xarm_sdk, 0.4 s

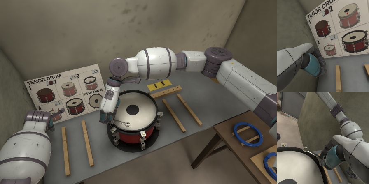R 698 27 233, 0 12 -99, -38 92 11, 4, tips 22 44 153, 30 68 155, 6 70 155. L 973 261 99, 0 0 -100, -100 -8 0, 6, tips 21 -45 154, 30 -71 155, 6 -72 154. Base. Camera 323 218 877, 47 -47 -75, -71 -70 0
right.set_servo_cartesian([698.4, 27.0, 233.5, 173.6, 2.9, -158.0])
right.set_gripper_position(31)
right.move_thumb(21.8, 44.3, 153.1)
right.move_index(29.9, 68.5, 154.8)
right.move_middle(6.1, 69.7, 154.6)
left.set_servo_cartesian([973.0, 261.1, 99.4, -179.8, 0.3, -85.3])
left.set_gripper_position(46)
left.move_thumb(21.2, -44.6, 153.6)
left.move_index(29.8, -71.3, 154.5)
left.move_middle(5.9, -71.6, 154.2)
base.move(0.0, 0.0, 0.0)

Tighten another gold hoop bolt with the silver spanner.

right.set_servo_cartesian([719.3, 110.4, 223.4, 173.8, 2.7, -134.0])
right.set_gripper_position(0)
right.move_thumb(22.6, 54.2, 150.7)
right.move_index(29.5, 61.7, 152.3)
right.move_middle(6.2, 67.0, 153.6)
left.set_servo_cartesian([972.7, 261.4, 99.0, -179.8, 0.2, -85.3])
left.set_gripper_position(47)
left.move_thumb(21.0, -44.0, 153.6)
left.move_index(29.8, -70.8, 154.8)
left.move_middle(5.9, -71.7, 154.3)
base.move(-0.2, -0.1, 0.0)
